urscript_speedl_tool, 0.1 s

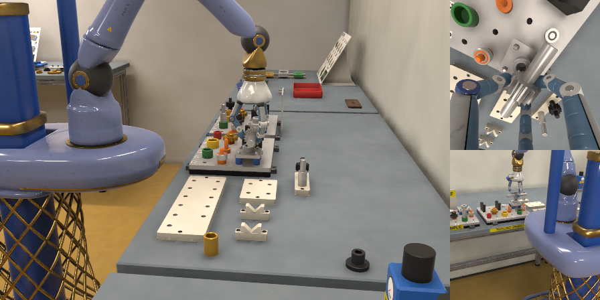R 76 352 1262, 0 100 0, 99 0 -14, 34, tips 0 -30 146, 18 12 147, -19 13 147. Base. Camera 446, 0 30 95, 100 1 0

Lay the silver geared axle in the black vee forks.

speedl(in_tool([0.120, -0.007, 0.003, 0.00, 0.00, 0.00]), a=5)
rq_move(220)
set_thumb([0.000, 0.000, 0.000])
set_index([0.000, 0.000, 0.000])
set_middle([0.000, 0.000, 0.000])
set_base([0.000, 0.000, 0.00])
